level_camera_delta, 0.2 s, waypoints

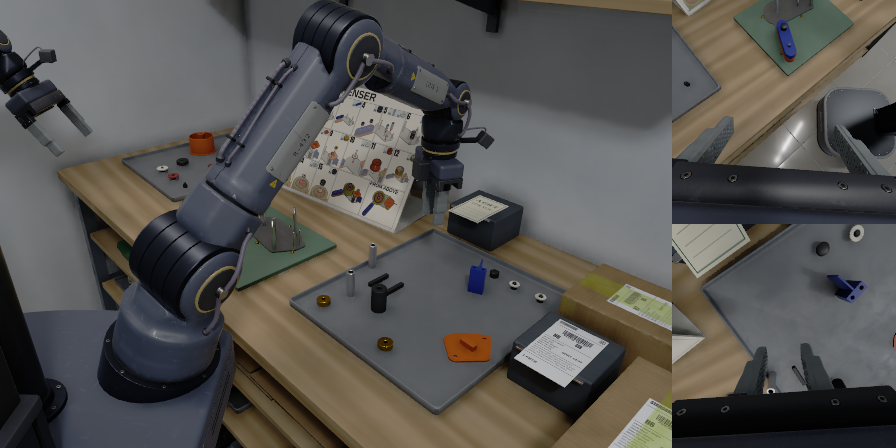R 187 479 933, -1 100 0, 28 0 -96, 36. L -548 381 1079, 57 82 -4, -7 0 -100, 110. Base. Camera 607, 0 47 88, 100 0 0

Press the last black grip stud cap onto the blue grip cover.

R548501487500500500500 L500500500 B500500500
